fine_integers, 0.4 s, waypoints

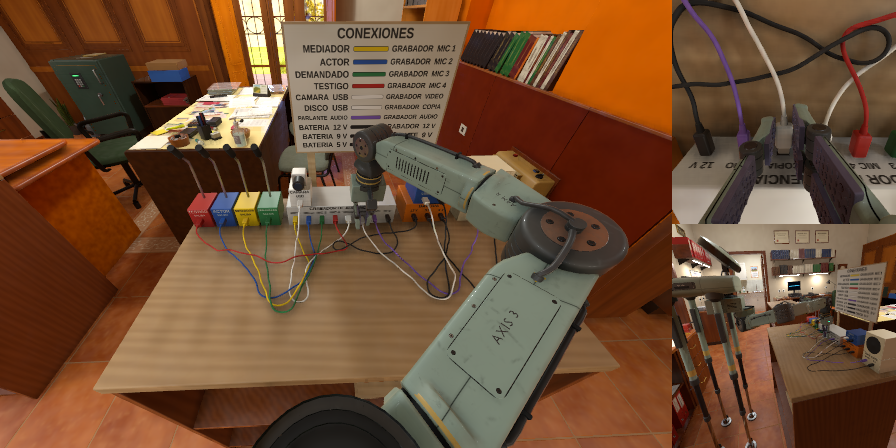R 781 -78 47, 12 1 -99, -5 100 1, 16. Base. Head 0 41. Camera 240 0 505, 75 0 -66, 0 -100 0
78144,-7765,4749,-700,30223,180,1582,0,0,0,9,7191

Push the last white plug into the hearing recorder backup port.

78208,-7853,4717,-699,30219,172,894,-2,-3,-2,14,7194
